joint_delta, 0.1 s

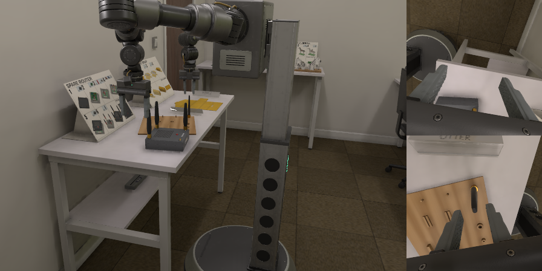R joints 94 57 -121 120 -65 -11 -140, 403 -380 158, 0 0 -100, -94 -33 0, 36. L joints 106 56 -119 135 -73 -5 77, 370 350 236, 0 0 -100, 100 0 0, 80. Torso joints 857. Base. Camera -197 1455 596, 25 -91 -34, -96 -28 2

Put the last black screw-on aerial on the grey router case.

R492497499494506494497500 L500501500500500500499500 B500500500
